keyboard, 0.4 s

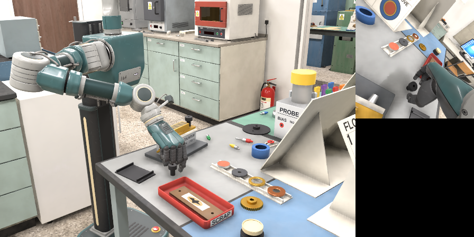R -25 490 939, 0 100 0, 76 0 -65, 27, tips 15 18 124, 16 75 125, 7 44 74, -10 40 66, -21 39 59. Base. Camera 524, -1 34 94, 100 2 0

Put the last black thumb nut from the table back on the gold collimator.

> x8 thumb -1 5 0 index -1 -7 0
